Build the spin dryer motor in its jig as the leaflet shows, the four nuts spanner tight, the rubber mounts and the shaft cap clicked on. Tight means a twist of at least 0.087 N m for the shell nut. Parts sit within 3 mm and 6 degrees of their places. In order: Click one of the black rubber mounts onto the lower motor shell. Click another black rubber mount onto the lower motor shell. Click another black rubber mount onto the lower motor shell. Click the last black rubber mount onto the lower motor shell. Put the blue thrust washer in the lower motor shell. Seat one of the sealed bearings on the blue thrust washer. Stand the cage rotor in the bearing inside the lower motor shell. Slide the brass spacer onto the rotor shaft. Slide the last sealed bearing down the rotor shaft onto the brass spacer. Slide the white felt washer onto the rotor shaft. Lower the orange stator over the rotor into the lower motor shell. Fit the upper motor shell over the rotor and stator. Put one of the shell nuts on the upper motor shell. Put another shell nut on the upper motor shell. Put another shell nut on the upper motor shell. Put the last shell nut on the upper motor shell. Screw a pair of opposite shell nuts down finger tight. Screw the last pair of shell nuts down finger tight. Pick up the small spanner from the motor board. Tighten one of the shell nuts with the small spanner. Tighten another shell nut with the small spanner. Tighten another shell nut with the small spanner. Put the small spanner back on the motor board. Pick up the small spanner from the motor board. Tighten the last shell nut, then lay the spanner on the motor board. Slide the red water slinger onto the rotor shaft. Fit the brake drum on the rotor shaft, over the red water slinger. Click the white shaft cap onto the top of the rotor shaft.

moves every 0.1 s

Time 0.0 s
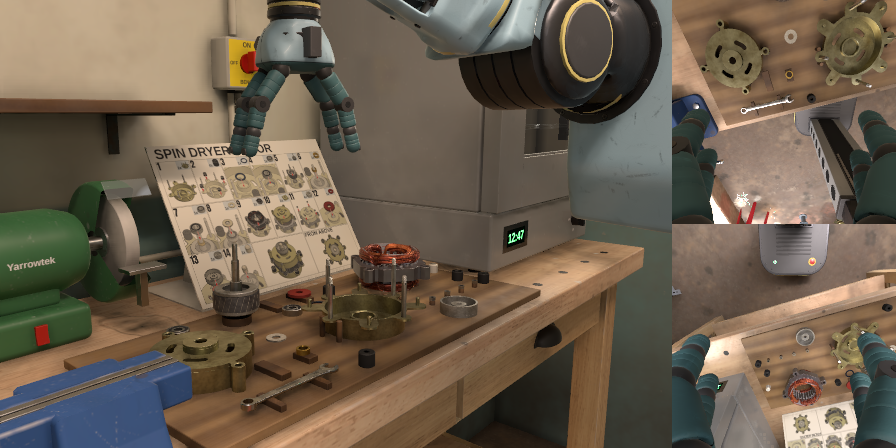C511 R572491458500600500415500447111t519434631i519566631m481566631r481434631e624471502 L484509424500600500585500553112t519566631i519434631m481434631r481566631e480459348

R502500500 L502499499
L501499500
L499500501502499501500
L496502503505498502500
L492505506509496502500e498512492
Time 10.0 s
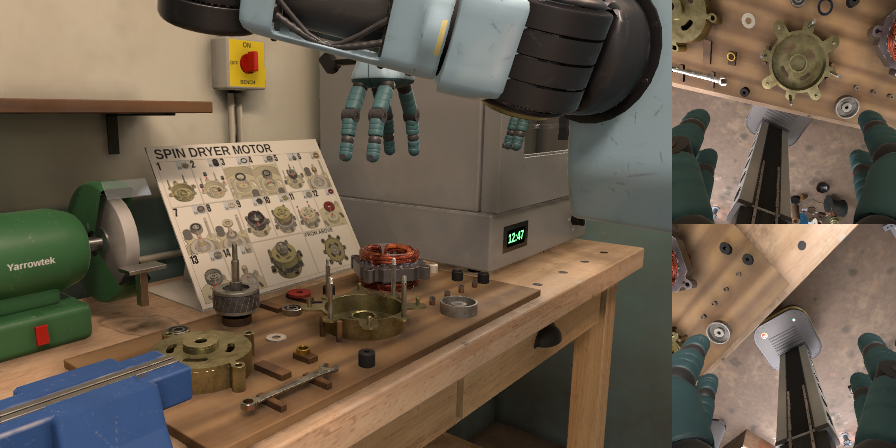C511 R582512493500600500600500506111t519434631i519566631m481566631r481434631e657471500 L511512447500600500549500587112t519566631i519434631m481434631r481566631e470471384

B505520527
B508534544
R492499495 B509544557
B510549562
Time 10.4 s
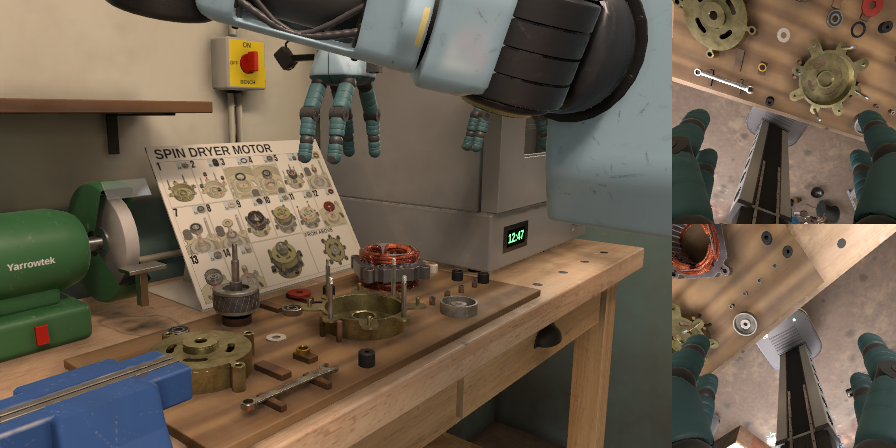C511 R559512487500600499599500517111t519434631i519566631m481566631r481434631e631471502 L493512434500600500538501592112t519566631i519434631m481434631r481566631e460471364

B509547560
B508540551
B506527536
B503513517
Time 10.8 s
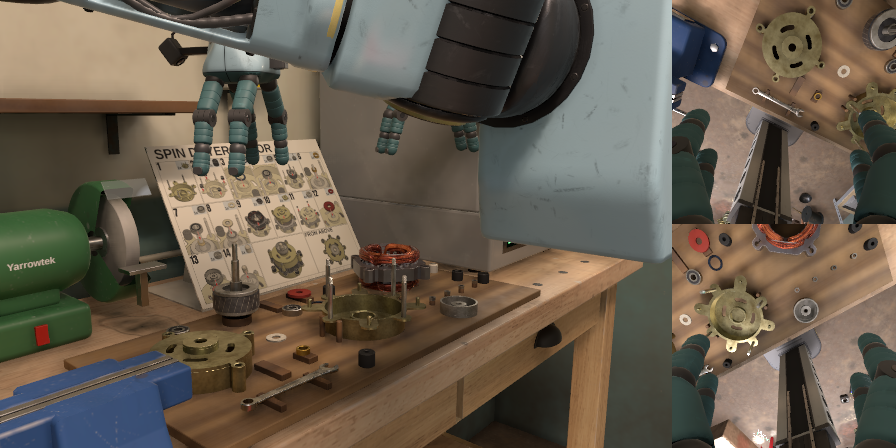C511 R528512472501600500595499532111t519434631i519566631m481566631r481434631e600471500 L470512409501600500524499597112t519566631i519434631m481434631r481566631e449471339

hold
hold
hold
hold
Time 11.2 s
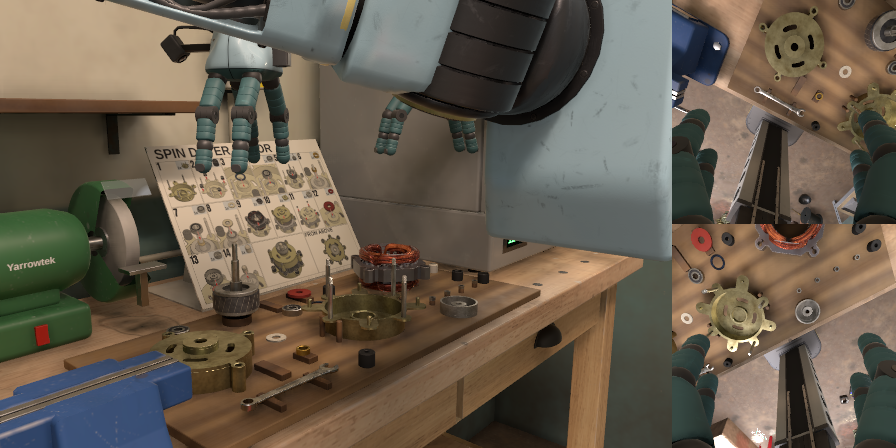C511 R529512473500600499595500532111t519434631i519566631m481566631r481434631e598471500 L472512410500600500524500597112t519566631i519434631m481434631r481566631e449471338

hold
hold
hold
hold
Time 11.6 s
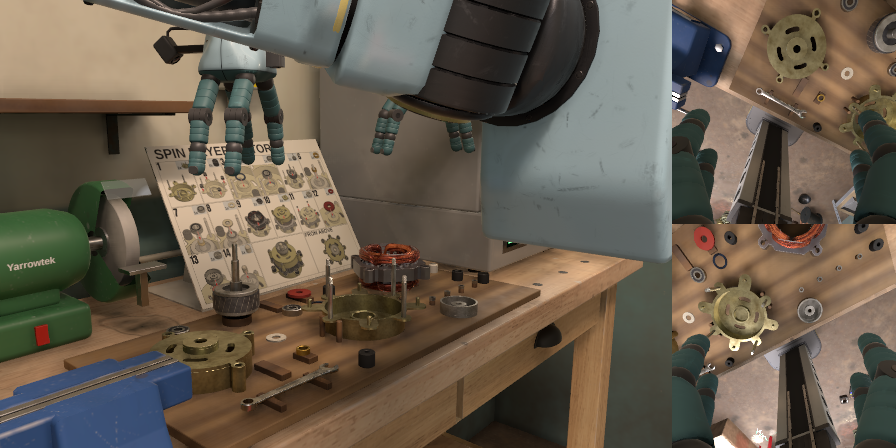C511 R528512472500600500595500532111t519434631i519566631m481566631r481434631e598471500 L471512409500600500523500597112t519566631i519434631m481434631r481566631e449471337

hold
hold
hold
R497505501500499500500t500505500i500495500m500495500r500505500 L504505500500502500500t500495500i500505500m500505500r500495500
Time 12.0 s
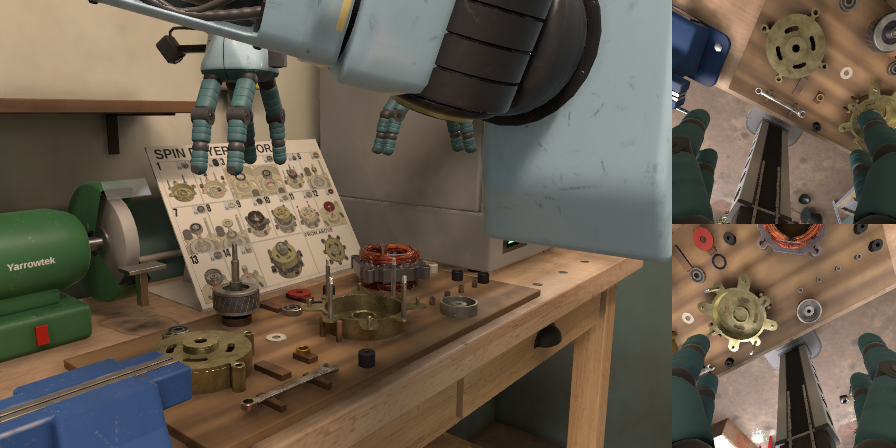C511 R528512472500600500595500532111t519434631i519566631m481566631r481434631e598471500 L471512409500600500523500597112t519566631i519434631m481434631r481566631e449471338

R493511505500498500500t500512500i500488500m500488500r500512500 L509511501500505500500t500488500i500512500m500512500r500488500
R486521510500496500500t500512500i500488500r500512500 L516522503500510500500t500488500i500512500m500512500r500488500
R479530515500494500500t500511500i500489500m500489500r500511500 L521531505500514500500t500489500i500511500m500511500r500489500
R473539519500493501500t500511500i500489500m500489500r500511500 L526540506500518500500t500489500i500511500m500511500r500489500
